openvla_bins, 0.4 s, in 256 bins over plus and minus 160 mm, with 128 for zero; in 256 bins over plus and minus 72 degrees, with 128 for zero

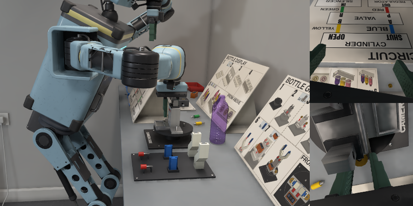R 59 42 1110, -3 96 28, -99 1 -13, 27. L -9 -300 1320, -3 96 28, 8 -27 96, 110. Base. Camera 425, 3 -96 -28

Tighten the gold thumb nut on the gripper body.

134 129 128 128 128 128 59 128 128 128 128 128 128 255 128 128 128
